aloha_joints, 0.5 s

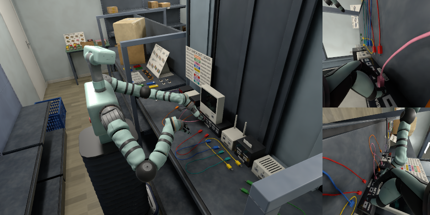R joints 14 68 -16 131 71 -57 -23, 436 -258 118, 67 -18 -72, 25 97 0, 14, tips 13 21 104, 13 58 106, 6 36 62. L joints 66 6 -48 49 68 -44 -53, 628 -100 46, 69 -1 -73, 6 100 3, 15, tips 14 -21 104, 13 -59 105, 5 -37 58. Torso joints 386. Base. Camera -10 -1087 882, 27 80 -53, 93 -36 -7
[1.154, 0.107, -0.846, 0.858, 1.194, -0.774, -0.932, 0.19, 0.014, -0.021, 0.104, 0.013, -0.059, 0.105, 0.005, -0.037, 0.058, 0.246, 1.194, -0.274, 2.282, 1.238, -1.001, -0.394, 0.18, 0.013, 0.021, 0.104, 0.013, 0.058, 0.106, 0.006, 0.036, 0.062, 0.386, 0.000, 0.000, 0.000]

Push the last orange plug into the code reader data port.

[1.094, 0.197, -0.849, 1.183, 1.036, -0.932, -0.579, 0.18, 0.013, -0.021, 0.105, 0.013, -0.059, 0.105, 0.005, -0.037, 0.062, 0.246, 1.194, -0.274, 2.282, 1.238, -1.001, -0.394, 0.18, 0.013, 0.020, 0.104, 0.013, 0.058, 0.105, 0.005, 0.037, 0.062, 0.386, 0.000, 0.000, 0.000]
